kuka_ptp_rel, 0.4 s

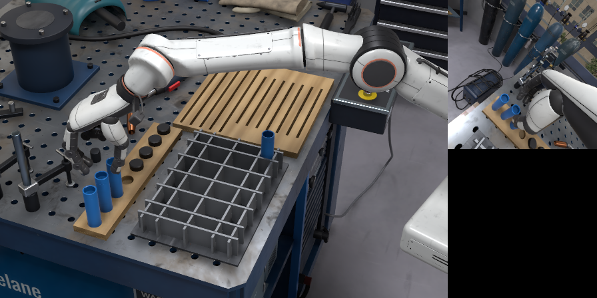R joints -37 52 45 -19 54 -6, 739 516 144, 0 0 -100, 86 51 0, 42, tips 21 35 177, 34 98 178, 9 98 178, -14 57 94, -30 55 85. Torso joints 542. Base. Camera -189 1246 1129, 49 -60 -63, -78 -63 0

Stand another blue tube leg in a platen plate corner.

PTP_REL {A1 -0.02, A2 0.38, A3 4.56, A4 1.18, A5 -5.83, A6 2.40}
GRIP(41.5)
